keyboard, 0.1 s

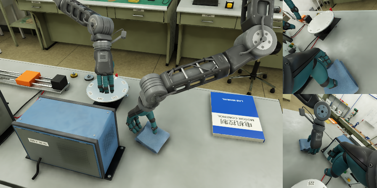R -128 512 696, 0 100 0, 9 0 -100, 29, tips 15 25 124, 21 69 125, 4 69 125, -12 69 121. L 6 643 598, 25 95 -18, 76 -31 -57, 61, tips 15 -9 124, 21 -85 125, 4 -84 125, -12 -84 121. Base. Camera 680, -1 62 78, 100 2 0

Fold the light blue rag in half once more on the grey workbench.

L> r3 x1
